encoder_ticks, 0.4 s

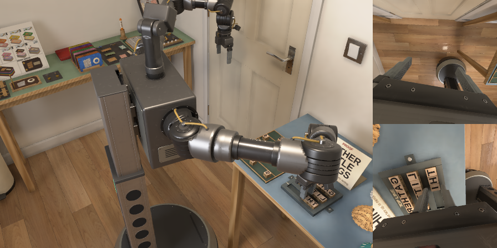R joints 103 49 -121 106 -67 2 44, 490 -376 44, 0 0 -100, -98 -20 0, 31. L joints 124 48 -121 93 -84 22 130, 524 426 225, 0 0 -100, 0 -100 0, 110. Torso joints 677. Base. Camera -189 -1001 1070, 25 73 -63, 93 -36 -4
3216,2604,668,3250,1285,2071,2544,31,3460,2595,666,3109,1092,2295,3528,110,677,0,0,2048

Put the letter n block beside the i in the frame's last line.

3223,2514,693,3272,1276,2090,2432,31,3456,2596,666,3109,1095,2292,3529,110,680,0,0,2048
